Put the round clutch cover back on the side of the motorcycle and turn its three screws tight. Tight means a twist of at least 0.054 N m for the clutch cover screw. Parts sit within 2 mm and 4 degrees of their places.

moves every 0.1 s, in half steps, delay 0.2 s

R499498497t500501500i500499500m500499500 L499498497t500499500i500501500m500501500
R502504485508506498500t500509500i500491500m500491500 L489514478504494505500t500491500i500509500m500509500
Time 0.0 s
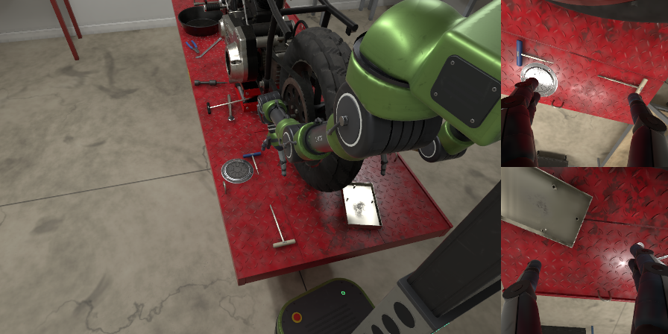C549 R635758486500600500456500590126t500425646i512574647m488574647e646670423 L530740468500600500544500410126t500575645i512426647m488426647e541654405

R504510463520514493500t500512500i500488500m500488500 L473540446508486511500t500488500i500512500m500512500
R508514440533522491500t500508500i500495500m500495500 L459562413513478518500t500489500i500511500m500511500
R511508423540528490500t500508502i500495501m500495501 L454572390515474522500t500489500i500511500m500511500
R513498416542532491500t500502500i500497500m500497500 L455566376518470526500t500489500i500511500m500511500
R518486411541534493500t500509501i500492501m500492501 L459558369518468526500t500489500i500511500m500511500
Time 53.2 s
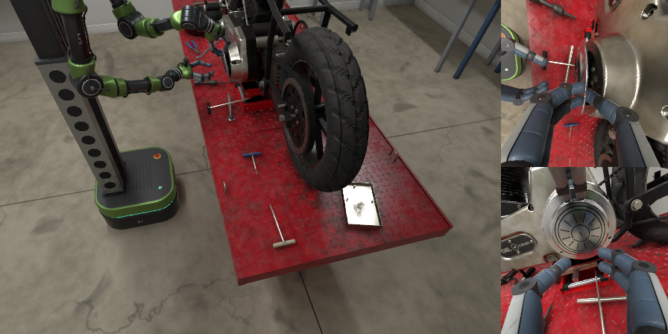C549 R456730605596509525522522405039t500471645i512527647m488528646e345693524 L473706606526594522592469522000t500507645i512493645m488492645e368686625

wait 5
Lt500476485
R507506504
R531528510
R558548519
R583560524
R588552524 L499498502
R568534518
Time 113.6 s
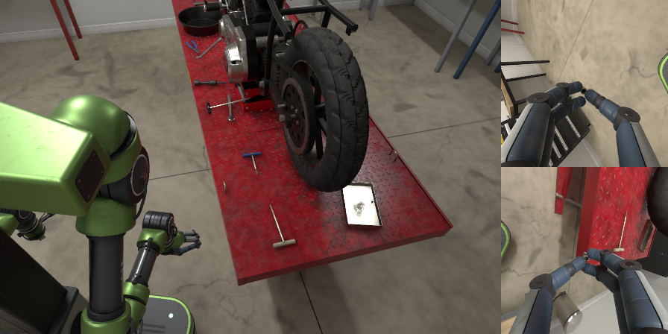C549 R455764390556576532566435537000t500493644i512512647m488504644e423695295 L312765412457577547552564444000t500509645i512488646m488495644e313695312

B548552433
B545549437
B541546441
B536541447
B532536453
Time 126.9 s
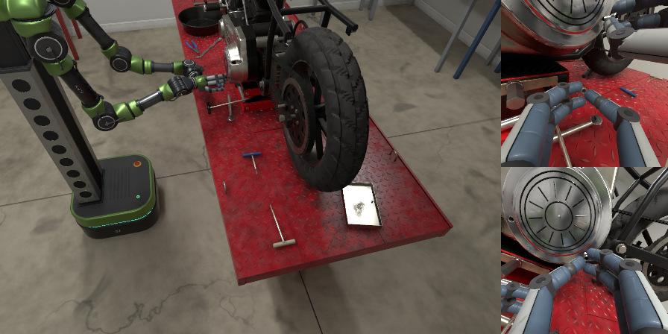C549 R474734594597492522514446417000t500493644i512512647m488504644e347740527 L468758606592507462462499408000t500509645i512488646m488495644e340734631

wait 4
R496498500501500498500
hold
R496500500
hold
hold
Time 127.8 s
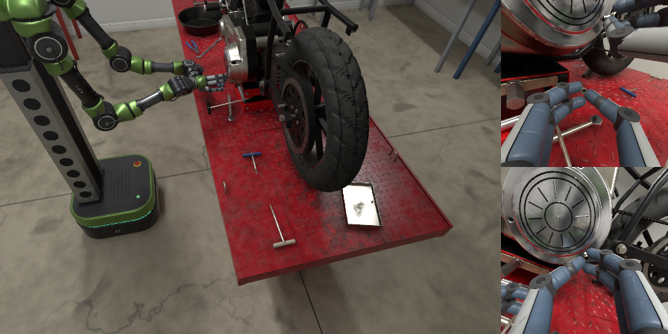C549 R474734594597492522514447417000t500493644i512512647m488504644e347740527 L468758606592507462462499408000t500509645i512488646m488495644e340734631

hold
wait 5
R503498499
R507496499
hold
R504498500
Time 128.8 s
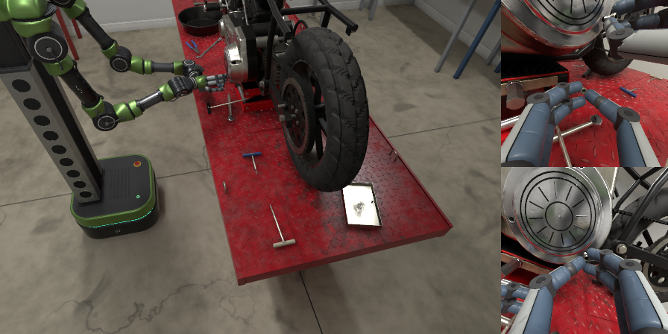C549 R475734594597492522514447417000t500493644i512512647m488504644e347740527 L468758606592507462462499408000t500509645i512488646m488495644e340734631

hold
hold
hold
hold
hold
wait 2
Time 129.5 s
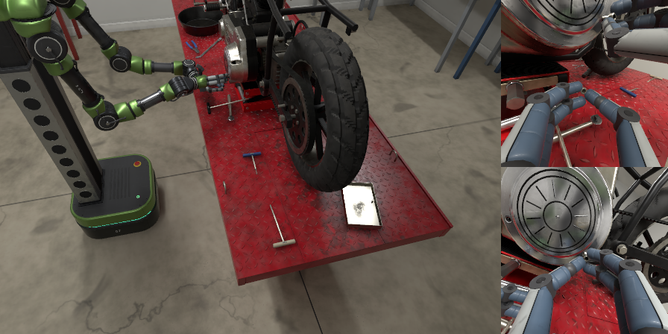C549 R475734594597492522514447417000t500493644i512512647m488504644e347740527 L468758606592507462462499408000t500509645i512488646m488495644e340734631

hold
R500500500499500502500
hold
hold
hold
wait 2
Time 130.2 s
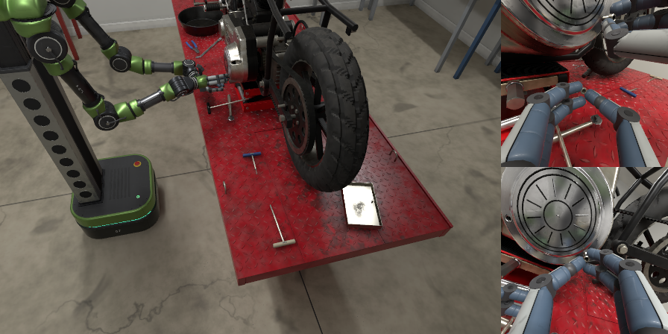C549 R475734594597492522515446417000t500493644i512512647m488504644e348740527 L468758606592507462462499408000t500509645i512488646m488495644e340734631

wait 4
R496498500
R494498499
R492498498
R494498499
hold
hold
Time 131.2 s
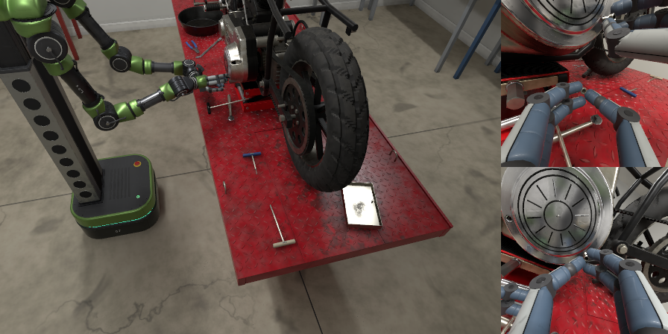C549 R475734594597492522515446417000t500493644i512512647m488504644e347740527 L468758606592507462462499408000t500509645i512488646m488495644e340734631

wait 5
R498498499502502497500
R498500499501504494500
R497500501501504494500
hold
R498498499501502498500
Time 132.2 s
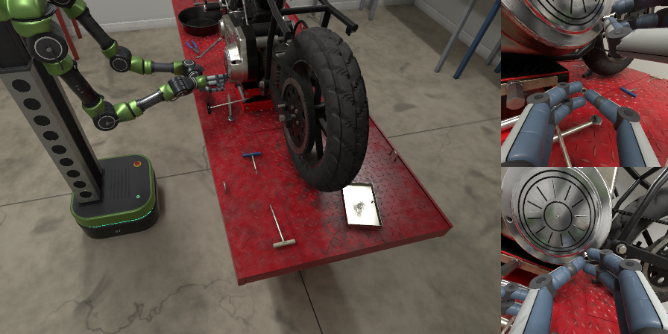C549 R475734594597491521514447416000t500493644i512512647m488504644e347740527 L468758606592507462462499408000t500509645i512488646m488495644e340734631

hold
hold
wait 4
R500498500
R504498500
hold
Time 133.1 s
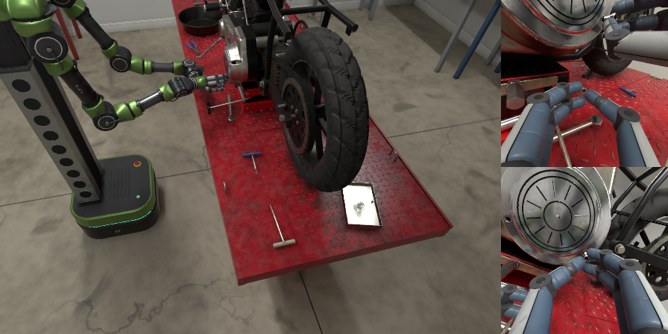C549 R475734594597490520511447416000t500493644i512512647m488504644e347740527 L468758606592507462462499408000t500509645i512488646m488495644e340734631

hold
R500498500
hold
hold
hold
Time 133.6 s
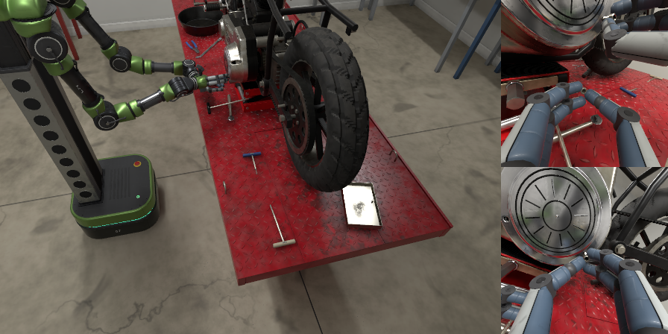C549 R475734594597490520511447416000t500493644i512512647m488504644e347740528 L468758606592507462462499408000t500509645i512488646m488495644e340734631

hold
hold
hold
R497498498
hold
R495500497
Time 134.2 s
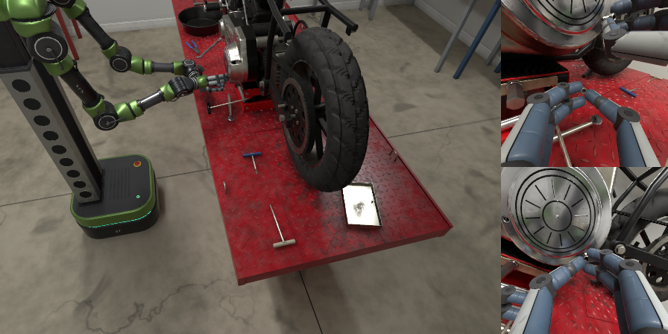C549 R475734594597490520511447416000t500493644i512512647m488504644e347740528 L468758606592507462462499408000t500509645i512488646m488495644e340734631

hold
hold
hold
R497498501
hold
